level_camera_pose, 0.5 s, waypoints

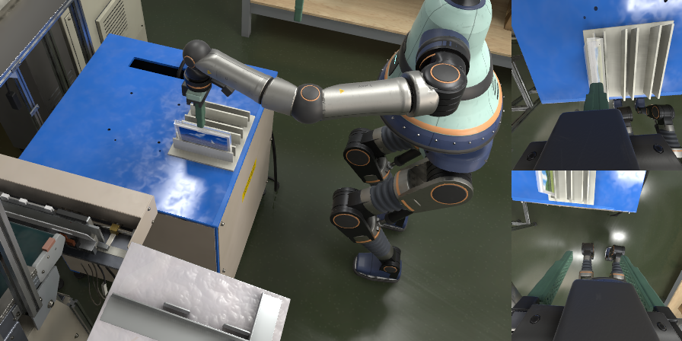R 141 759 1060, 0 100 0, 28 0 96, 80. L -109 1026 909, -1 100 -2, 28 2 96, 0. Camera 1172, 3 81 59, 100 -4 0
R535690515500600500528500596080 L473756477499600498528502596000

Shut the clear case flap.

L472757475502599510528490595000
